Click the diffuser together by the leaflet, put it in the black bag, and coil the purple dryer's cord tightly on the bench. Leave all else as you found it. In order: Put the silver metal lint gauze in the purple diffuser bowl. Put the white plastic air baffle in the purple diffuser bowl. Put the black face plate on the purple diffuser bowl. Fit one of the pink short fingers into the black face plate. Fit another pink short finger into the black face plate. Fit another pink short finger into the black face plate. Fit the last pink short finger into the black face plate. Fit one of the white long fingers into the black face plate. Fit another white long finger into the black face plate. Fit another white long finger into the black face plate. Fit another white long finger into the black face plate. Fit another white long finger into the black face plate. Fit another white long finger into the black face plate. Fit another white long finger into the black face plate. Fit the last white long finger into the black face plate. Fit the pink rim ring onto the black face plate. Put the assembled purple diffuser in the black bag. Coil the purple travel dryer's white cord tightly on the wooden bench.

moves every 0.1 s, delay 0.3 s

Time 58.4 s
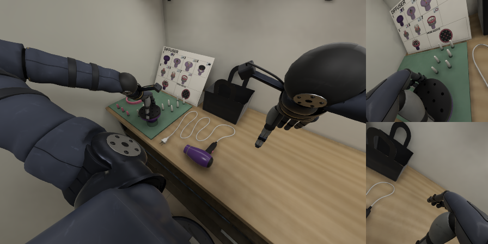C544 R559565303500600500575500566096t515488623i521606624m504606625r487607622l472604602e600520232 L457598368505600500499500400096t514514622i521395624m504395626r488398622l472401605e399513298 E549544

L500504500500494501500
hold
hold
Lt499479505i500505502m500507501r501502500
Lt500493502i500502501m500502500r500501500
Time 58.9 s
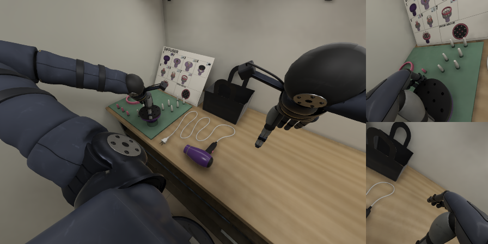C544 R559565303500600500575500566096t515488623i521606624m504606625r487607622l472604602e600520232 L457599369504600501519500402096t515514622i521395624m504395626r487399622l472401605e399515302 E549544

Lt500501500i500499500m500499500r500499500l500499499
Lt500503499i500498499m500498499r500498500l500498499
L500501500t500504498i500497498m500497498r500497500l500496498
Lt500504498i500495498m500496498r500495499l500495497
Lt500508495i500487492m500490494r500491495l501491494
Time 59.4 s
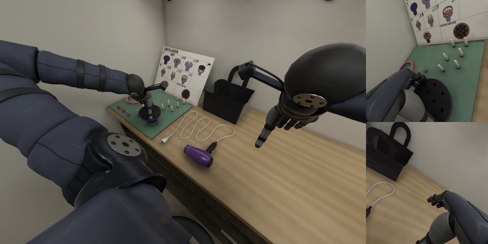C544 R559565303500600500575500566096t515488623i521606624m504606625r487607622l472604602e600520232 L457599369504600501519500402096t515516622i521394624m504394626r487398622l472401605e399515302 E549544

Lt498506496i500486491r501492495l500491494
Lt499503498i500491494r500491495l500491494
Lt497500500i500498499m500497499r500493496
Lt501500499i500502501
Lt500500499l500499499
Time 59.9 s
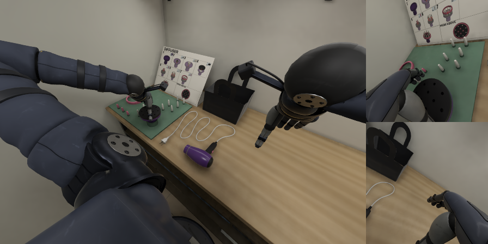C544 R559565303500600500575500566096t515488623i521606624m504606625r487607622l472604602e600520232 L457599369504600501519500402096t514524617i521382617m503384619r488388618l472389598e399515303 E549544

Lt501500499r500499500
Lt501500500
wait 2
L500499500
L500496500
L500491500
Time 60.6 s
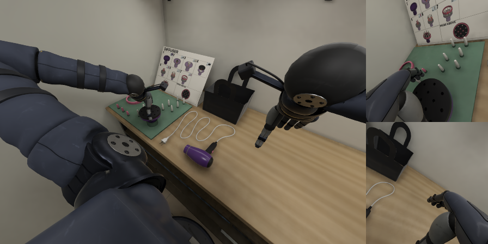C544 R559565303500600500575500566096t515488623i521606624m504606625r487607622l472604602e600520232 L457599369504600501519500402096t515524617i521383617m503382619r487382615l472387596e399515302 E549544

L499485500
L498481501
L497481503
L497483505
L498490504
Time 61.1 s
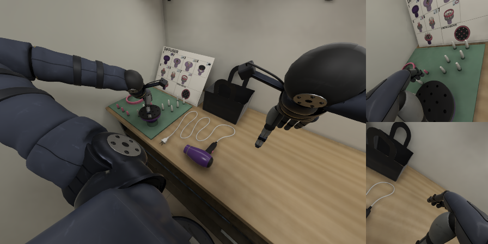C544 R559565303500600500575500566096t515488623i521606624m504606625r487607622l472604602e600520232 L457594369504600501519500402096t515524617i521383617m503382619r487382615l472387596e399514301 E549544

hold
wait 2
Li500500501m501501500
Lt500497502i498503503m500520502r500509503l499500500
Lt500494504i496507505m501553491r500536502l501520510
Lt501490505i495510505m502566468r502571477l504556504
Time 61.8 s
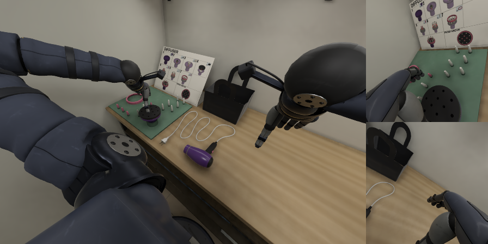C544 R559565303500600500575500566096t515488623i521606624m504606625r487607622l472604602e600520232 L456588371504600501519500402096t515524617i521383617m503382619r487382615l472387596e400511297 E549544

Lt500490505i496509504m502549456r502563456l507570476
Lt500494503m502522470r504536452l506549454
Lm501505488r502509476
Lm500501494r500502493l501502485
Lr500500498l501500498
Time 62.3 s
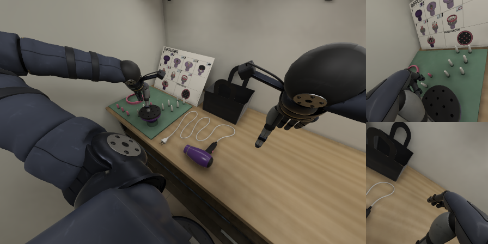C544 R559565303500600500575500566096t515488623i521606624m504606625r487607622l472604602e600520232 L456588371504600501519500402078t515515622i516392623m505451590r488451595l475444599e400511297 E549544

L499500503t500490501i500508501r500500496l500499498
L497500508500501500500t500486501i500512501l500499497
L495501515500502500500t500486501i500512501
L495503521500502500500i500507499
L494503525500502501500i500509500
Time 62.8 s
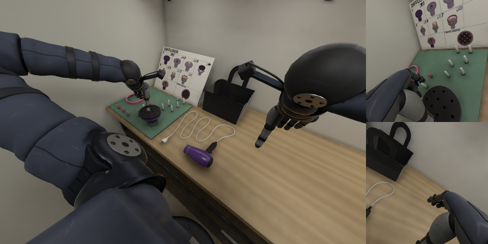C544 R559565303500600500575500566096t515488623i521606624m504606625r487607622l472604602e600520232 L455588372504600501519500402065t515508623i515401626m506456574r490460568l479461561e400512298 E549544

L494503527500503501500t500498498i500510500
L494503528500504501500t500491500i500511500
L494503528500503501500t500488500i500510500
L494503528500503501500t500489500i500512500
L493504528500503501500t500491500i500513500
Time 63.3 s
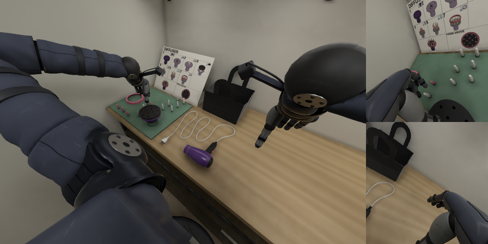C544 R559565303500600500575500566096t515488623i521606624m504606625r487607622l472604602e600520232 L452590384503600500514500401043t515495624i515417626m506456574r490460566l479461560e400514303 E549544

L493506526501503501500t500491500i500507500
L494508523501503500500t500491500i500505500
L496513519501503500500t500500499i500504499
L497519515500503501500t500493498i501511497m500500499r500500498l500500499
L498522511500503501500t500498500i500501500m500501500r500500499l501500500
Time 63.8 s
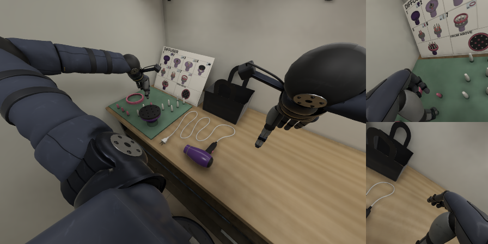C544 R559565303500600500575500566096t515488623i521606624m504606625r487607622l472604602e600520232 L449593399501600500508500400020t515479625i515433626m506456574r490460566l479461560e402520312 E549544

L498521507501502501500t501491499i501506498m500500499r500500499l500500499
L498518504t501485497i502512496m500500497r500500497l500500498
L499513502500501500500t500501500i500498500m500500501r500500501l500500501
L499508501500501500500t499504501i498491502m500500502
Lt499507502m500500502r500500502
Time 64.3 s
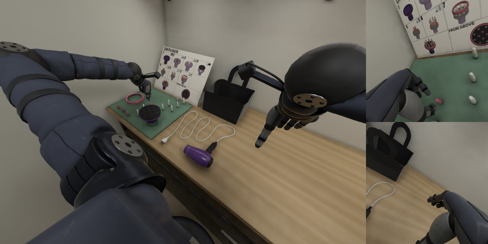C545 R559565303500600500575500566096t515488623i521606624m504606625r487607622l472604602e600520232 L447603405500600500503500400007t516471623i516441624m506456573r490460565l479461559e404526318 E549544

hold
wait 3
L501501500
L501504500
L501506500
L501508501
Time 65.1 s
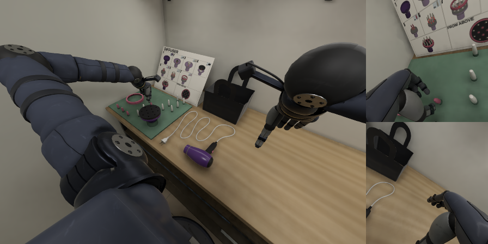C544 R559565303500600500575500566096t515488623i521606624m504606625r487607622l472604602e600520232 L447606406500600500502500400011t515472624i515435625m506456574r490460566l479461560e404527320 E549544

L501509501
L501509500
L501508500
L501507500
L501505500
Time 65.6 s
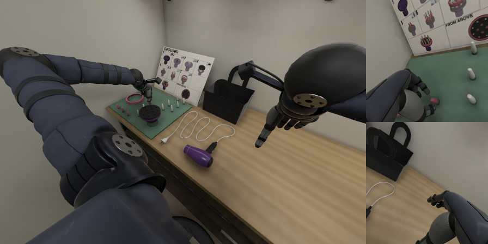C544 R559565303500600500575500566096t515488623i521606624m504606625r487607622l472604602e600520232 L447610406500600500502500400011t515472624i515435625m506456574r490460566l479461560e405529321 E549544

L500503499
hold
L500500500500501501500
hold
L500500500500500500500
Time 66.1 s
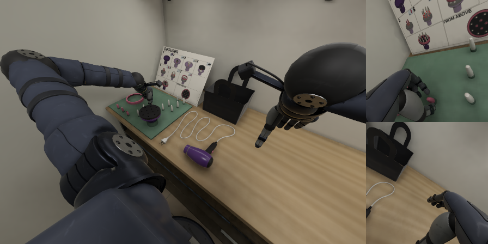C544 R559565303500600500575500566096t515488623i521606624m504606625r487607622l472604602e600520232 L448613406500600500502500400011t515472624i515435625m506456574r490460566l479461560e405530322 E549544

Lt500496500i500502500
Lt500495500i500503500
hold
Lt500496500i500503500
Lt500496500i500503500
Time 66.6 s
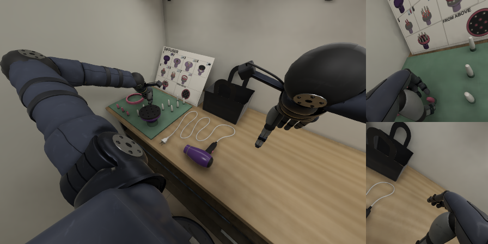C544 R559565303500600500575500566096t515488623i521606624m504606625r487607622l472604602e600520232 L448613406500600500502500400009t515470624i515436625m506456574r490460566l479461560e405531322 E549544

Li500503500
Lt500496500i501504500
Lt500496500
Lt500497499
Lt501490496i501509496m500500498r500499498l500500498
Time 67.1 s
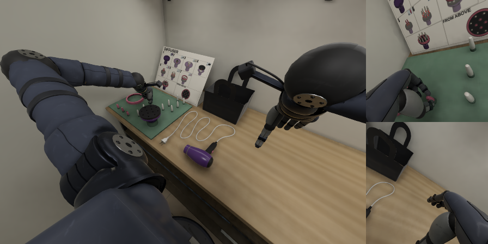C544 R559565303500600500575500566096t515488623i521606624m504606625r487607622l472604602e600520232 L448613406500600500502500400001t515464624i516440625m506456574r490460566l479461560e405531322 E549544

Lt502484493i503516493m500500497r500500497
Lt502481492i503518492m500500497r500500497l501500497
Li503518493m500500497r500500497
Lm500500497r500500497l501499497
Lm500500497r500500497
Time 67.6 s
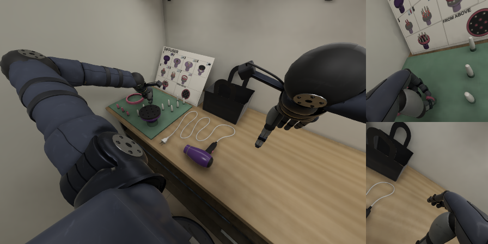C544 R559565303500600500575500566096t515488623i521606624m504606625r487607622l472604602e600520232 L448613406500600500502500400000t516462623i517443625m506456572r490460564l479461558e405530322 E549544

Lm500500497r500500497l500500498
Lt503483493m500500497r500500497l500500498
L500498500t503487495i500513494m500500497l500500498
L500494500t504493498i499507497m500500497r500499497l500499498
L500488500500501500500m500500497l500499498
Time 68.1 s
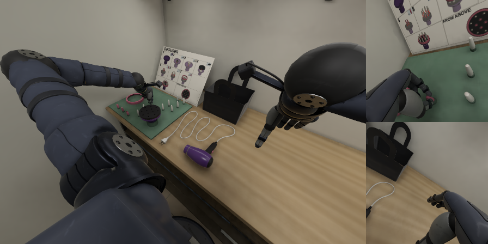C544 R559565303500600500575500566096t515488623i521606624m504606625r487607622l472604602e600520232 L448613406500600500502500400000t514461623i518443625m506456567r490460560l479460554e405531322 E549544

L501480499500502500500i501507498m500499498
L501474498500502500500t500495498i501505498r499498499l500499499
L501471497500502500500t498503502i499496502m500501511r500501510l500502508
L500507500500500500500t498501502i499498502r500501510
Li499499502
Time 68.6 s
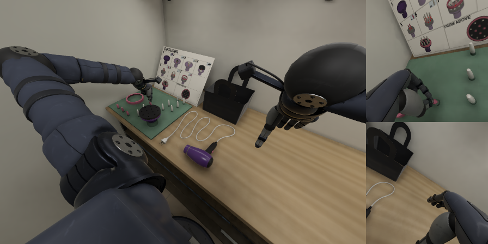C544 R559565303500600500575500566096t515488623i521606624m504606625r487607622l472604602e600520232 L448608406500600500500500400000t517458623i517447623m506456563r491459556l478459551e405529321 E549544

Lt500497500i500503500
Li500505500
Lt501495498i501505498
Lt501495498i501505498m500500499r500500499l501500499
Lt500500499i500499499l501500500
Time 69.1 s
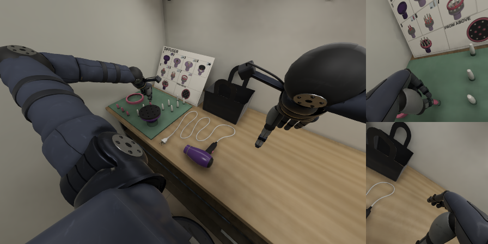C545 R559565303500600500575500566096t515488623i521606624m504606625r487607622l472604602e600520231 L448607406500600500500500400000t515459624i516445626m506457574r490460566l478461559e405528320 E549544

Lt500509500i499492500m500499500r499500500
Lt500513501i499489500m500500501r500500501l500500501
Lt500512501m500500501
Li499494500
hold
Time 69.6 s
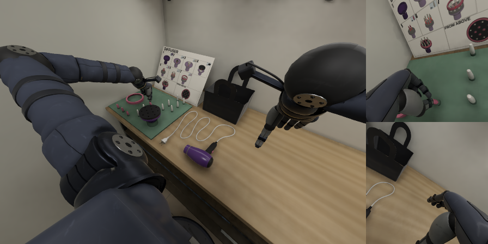C545 R559565303500600500575500566096t515488623i521606624m504606625r487607622l472604602e600520232 L448607406500600500500500400000t515462624i516443625m506456574r490460566l479461559e405528320 E549544

hold
hold
hold
L499500500499500498500
L498501501497500497500
L496501502496500495500
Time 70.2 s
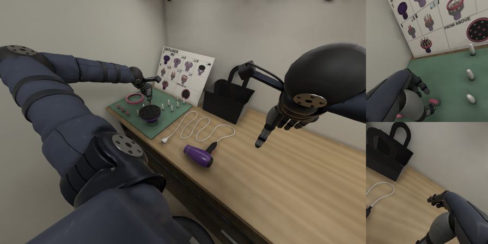C544 R559565303500600500575500566096t515488623i521606624m504606625r487607622l472604602e600520232 L448607406500600500500500400011t515472625i515435625m506457574r490460566l479461560e405528320 E549544

L495503502495500493500
L494503502494500492500
L495503502494500491500
L495503503494499491500
L496504503494500491500
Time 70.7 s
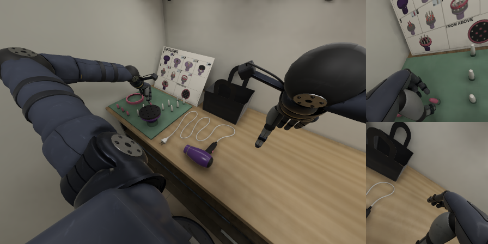C544 R559565303500600500575500566096t515488623i521606624m504606625r487607622l472604602e600520232 L446608407509599493499493400011t515472625i515435625m506457574r490460566l479461560e404529320 E549544

L498505501496500494500
L499505500498500498500
L500505499
L501505499
L502505499
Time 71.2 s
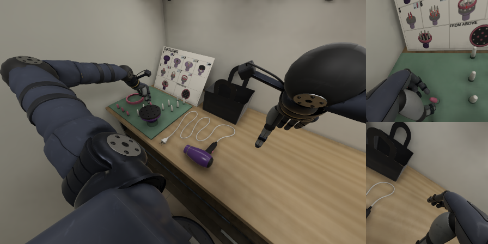C544 R559565303500600500575500566096t515488623i521606624m504606625r487607622l472604602e600520232 L445610407523596484498484401011t515472625i515435625m506457574r490460566l479461560e403534321 E549544

L501504499
L501503499
hold
L500501499
hold
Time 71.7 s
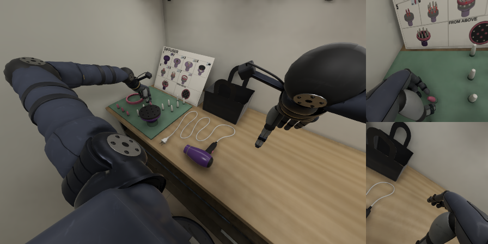C544 R559565303500600500575500566096t515488623i521606624m504606625r487607622l472604602e600520232 L445613407522596483498483401011t515472625i515435625m506457574r490460566l479461560e404535322 E549544

hold
L500499500
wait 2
Lt500494500i500504501
hold
Lt500494500i501505500
Lt500495500i501508500
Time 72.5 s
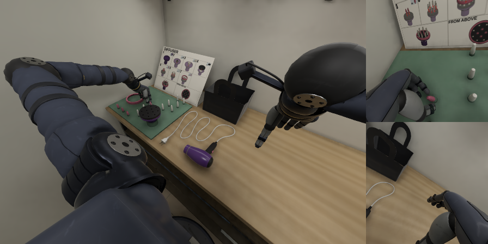C544 R559565303500600500575500566096t515488623i521606624m504606625r487607622l472604602e600520232 L445613407522596483498483401011t515472625i515435625m506457574r490460566l479461560e404535322 E549544

Lt500495500
Lt500497500i500503500
Lt500495498i501506497m500500499r500500499l500500499
Lt501491496i502510496m500500497r500500497l500500497
Lt501490496l501500497
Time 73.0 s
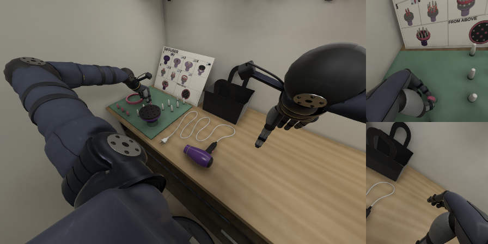C544 R559565303500600500575500566096t515488623i521606624m504606625r487607622l472604602e600520232 L445613407522596483498484401001t515465625i516442627m506457574r490460566l479461560e404535322 E549544

Lm500500497r500500497
Lm500500497r500500497l501499497
Li501510497m500500497
Lm500500497r500500497l500500498
Lm500500497r500500497l500500498
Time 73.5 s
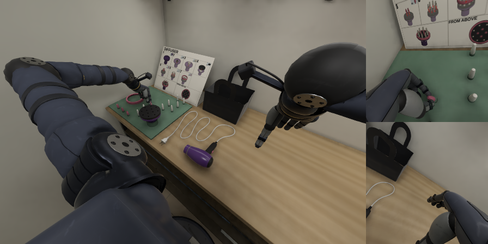C544 R559565303500600500575500566096t515488623i521606624m504606625r487607622l472604602e600520232 L445613407522596483498483401000t515464624i516443626m506456571r490460563l479461557e404535322 E549544

hold
L500499500m500500497r500499497l500499498
L500498500
L500496500m500500497l500499499
L499494500m500499498r499499499l500499499
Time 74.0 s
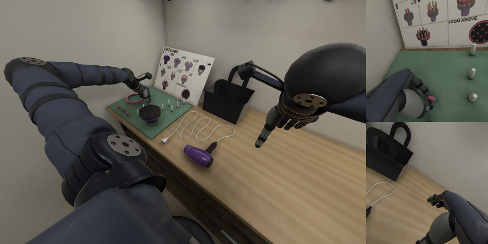C544 R559565303500600500575500566096t515488623i521606624m504606625r487607622l472604602e600520232 L445613407522596483498483401000t515464624i516443626m507456567r491460559l479460553e404535322 E549544

L499493500
L499493501
L499493501t501491498m500500499r500498499
L499493500
L500493500
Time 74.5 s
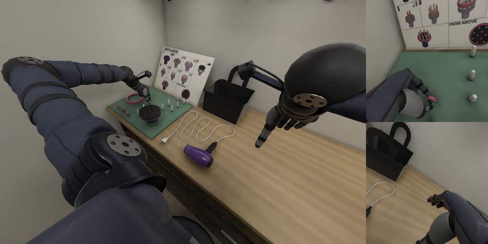C544 R559565303500600500575500566096t515488623i521606624m504606625r487607622l472604602e600520232 L445611407522596483498484401000t515464624i516443626m507455563r490458557l478459551e403534322 E549544

L501494499
L501495500
L500497500
L500498500
hold
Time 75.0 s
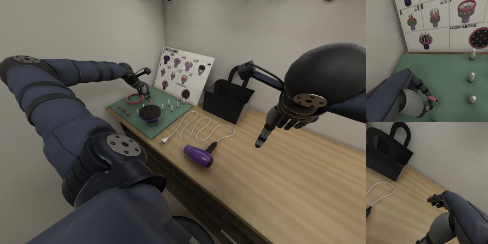C544 R559565303500600500575500566096t515488623i521606624m504606625r487607622l472604602e600520232 L445607407522596483498483401000t515464625i516443626m507455563r490457556l478459551e403533321 E549544

hold
hold
L500495499
L500488498501501501500
L500481497502501502500
L501477497502502503500
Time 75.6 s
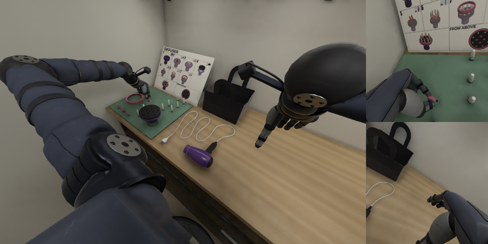C544 R559565303500600500575500566096t515488623i521606624m504606625r487607622l472604602e600520232 L445606407522596483498483401000t515464625i516443626m507455563r490457556l478459551e403533321 E549544

L502475497502502503500
L502474496503502503500
L504477493503502503500
L505480488502502503500
L507486483502503502500
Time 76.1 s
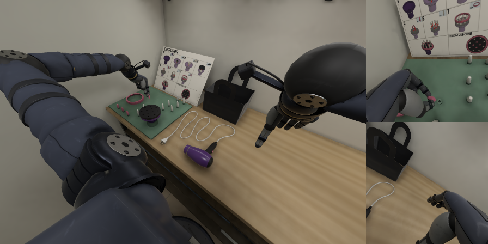C544 R559565303500600500575500566096t515488623i521606624m504606625r487607622l472604602e600520232 L445596406518597486496486401000t515464625i516443626m507455563r490457556l478459551e402529318 E549544

L507492479502503502500
L508496476503502503500
L509497474503502503500
L509497473502502503500
L509497474502502503500
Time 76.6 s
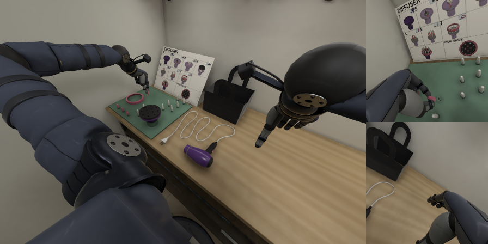C544 R559565303500600500575500566096t515488623i521606624m504606625r487607622l472604602e600520232 L447588400513599490493491401000t515464625i516443626m507455563r490457556l478459551e400523311 E549544

L509497474502502503500
L509497474502502503500
L508498474502503503500
L507499476502503503500
L507501480502502502500
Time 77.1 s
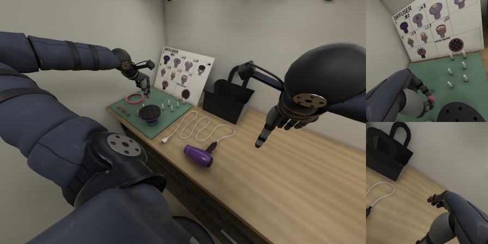C544 R559565303500600500575500566096t515488623i521606624m504606625r487607622l472604602e600520232 L452586385506600495489496401000t515464625i516443626m507455563r490457556l478459551e399515302 E549544

L506504484502501502500
L503506490501501501500
L501507496501501501500
hold
L500502500
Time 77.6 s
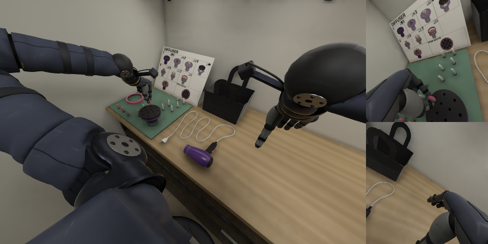C544 R559565303500600500575500566096t515488623i521606624m504606625r487607622l472604602e600520232 L456586374501600499485499401000t515464625i516443626m507455563r490457556l478459551e399510295 E549544

hold
hold
L500501499
L500502499
L500503499
L500504499
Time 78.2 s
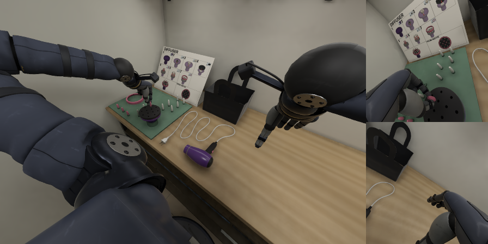C544 R559565303500600500575500566096t515488623i521606624m504606625r487607622l472604602e600520232 L456588373500600500485500401000t515464625i516443626m507455563r490457556l478459551e399510295 E549544

L500503499
L499502499
Lt502490497i501509497
L500500500
hold
